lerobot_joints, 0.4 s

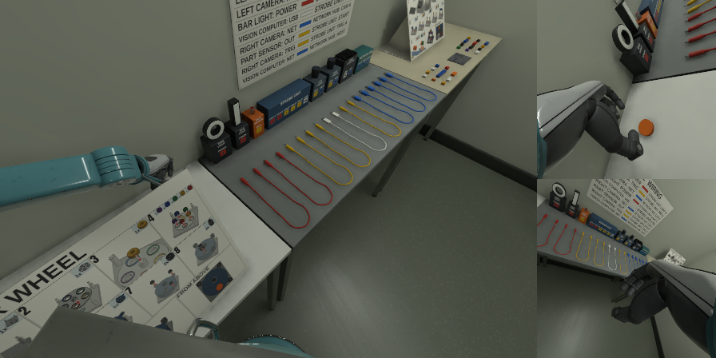R joints 39 57 5 99 71 -98 -11, 468 -438 343, 0 0 -100, 92 39 0, 34, tips 15 22 125, 24 72 125, 6 71 125. L joints 48 67 -73 105 29 -50 68, 472 365 69, -1 0 -100, -99 -16 1, 31, tips 16 -15 109, 16 -78 110, 6 -44 75. Torso joints 372. Base. Head 10 52. Camera 121 13 621, 60 11 -79, 18 -98 0
{"right_j1.pos": 39.5, "right_j2.pos": 56.6, "right_j3.pos": 5.2, "right_j4.pos": 99.4, "right_j5.pos": 71.1, "right_j6.pos": -98.0, "right_j7.pos": -11.2, "right_grip.pos": 36, "right_thumb_x.pos": 15.2, "right_thumb_y.pos": 22.0, "right_thumb_z.pos": 124.6, "right_index_x.pos": 24.2, "right_index_y.pos": 71.7, "right_index_z.pos": 125.5, "right_middle_x.pos": 6.1, "right_middle_y.pos": 71.2, "right_middle_z.pos": 125.2, "left_j1.pos": 48.1, "left_j2.pos": 66.8, "left_j3.pos": -73.0, "left_j4.pos": 105.1, "left_j5.pos": 29.0, "left_j6.pos": -50.1, "left_j7.pos": 68.2, "left_grip.pos": 33, "left_thumb_x.pos": 15.9, "left_thumb_y.pos": -14.7, "left_thumb_z.pos": 108.5, "left_index_x.pos": 15.6, "left_index_y.pos": -78.4, "left_index_z.pos": 110.0, "left_middle_x.pos": 6.1, "left_middle_y.pos": -43.7, "left_middle_z.pos": 74.7, "t1.pos": 372.0, "forward.pos": 0.0, "left.pos": 0.0, "turn_left.pos": 0.0, "pan.pos": 10.3, "tilt.pos": 52.1}

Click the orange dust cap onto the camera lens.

{"right_j1.pos": 39.5, "right_j2.pos": 56.6, "right_j3.pos": 5.2, "right_j4.pos": 99.5, "right_j5.pos": 71.1, "right_j6.pos": -98.0, "right_j7.pos": -11.2, "right_grip.pos": 36, "right_thumb_x.pos": 15.4, "right_thumb_y.pos": 22.1, "right_thumb_z.pos": 124.3, "right_index_x.pos": 23.8, "right_index_y.pos": 71.6, "right_index_z.pos": 125.2, "right_middle_x.pos": 6.2, "right_middle_y.pos": 71.0, "right_middle_z.pos": 125.2, "left_j1.pos": 44.9, "left_j2.pos": 64.2, "left_j3.pos": -73.3, "left_j4.pos": 100.9, "left_j5.pos": 24.7, "left_j6.pos": -47.0, "left_j7.pos": 70.5, "left_grip.pos": 29, "left_thumb_x.pos": 15.9, "left_thumb_y.pos": -17.8, "left_thumb_z.pos": 107.6, "left_index_x.pos": 15.5, "left_index_y.pos": -75.7, "left_index_z.pos": 108.1, "left_middle_x.pos": 6.1, "left_middle_y.pos": -43.7, "left_middle_z.pos": 73.7, "t1.pos": 372.0, "forward.pos": 0.0, "left.pos": 0.0, "turn_left.pos": 0.0, "pan.pos": 10.3, "tilt.pos": 52.1}
